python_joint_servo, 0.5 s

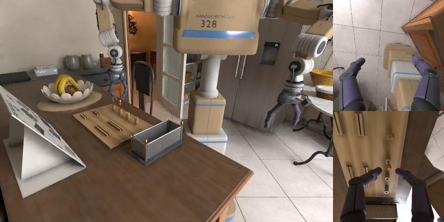R joints 63 105 -124 120 -31 -19 -41, 67 -512 122, 0 0 -100, -68 73 0, 31, tips 0 -23 146, 0 24 146. L joints 81 20 -112 81 -64 -5 -110, 398 203 131, 0 0 -100, 13 -99 0, 113, tips 0 65 146, 0 -65 147. Torso joints 699. Base. Camera 1036 -315 481, -91 6 -42, 6 100 3
right.servo_j([1.093, 1.841, -2.163, 2.103, -0.544, -0.335, -0.720])
right.gripper.move(0.031)
right.move_thumb(0.000, -0.023, 0.146)
right.move_index(0.000, 0.024, 0.146)
left.servo_j([1.407, 0.349, -1.948, 1.418, -1.118, -0.095, -1.928])
left.gripper.move(0.113)
left.move_thumb(0.000, 0.065, 0.146)
left.move_index(0.000, -0.065, 0.147)
torso.move(0.699)
base.move(0.000, 0.000, 0.000)

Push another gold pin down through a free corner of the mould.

right.servo_j([1.012, 1.740, -2.199, 2.043, -0.416, -0.351, -0.706])
right.gripper.move(0.014)
right.move_thumb(0.000, -0.014, 0.146)
right.move_index(0.000, 0.016, 0.146)
left.servo_j([1.405, 0.348, -1.949, 1.416, -1.115, -0.096, -1.930])
left.move_index(0.000, -0.064, 0.147)
torso.move(0.700)
